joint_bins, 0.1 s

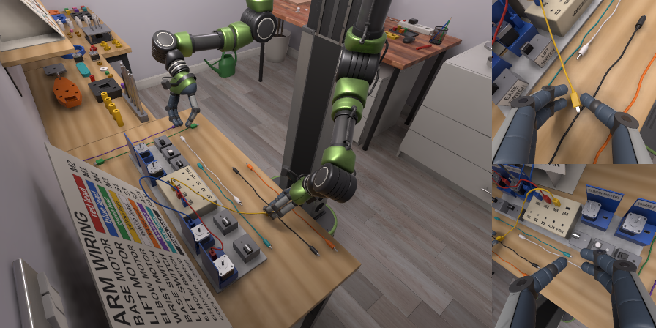R joints 6 -9 103 56 -102 53, 435 -110 962, 32 37 -87, 51 -84 -17, 19, tips 0 -19 145, 12 18 147, -12 18 146. L joints 36 -14 85 27 -103 -25, 351 247 835, 52 -42 -74, -81 -51 -28, 18, tips 0 18 145, 12 -17 146, -12 -17 146. Torso joints 795. Base. Camera 722 606 1502, -43 -57 -70, -81 59 2

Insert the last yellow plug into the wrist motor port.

128 128 128 128 128 128 40 128 128 128 128 128 128 128 128 128 127 129 126 128 130 128 39 128 130 129 128 127 129 128 127 129 128 128 128 128
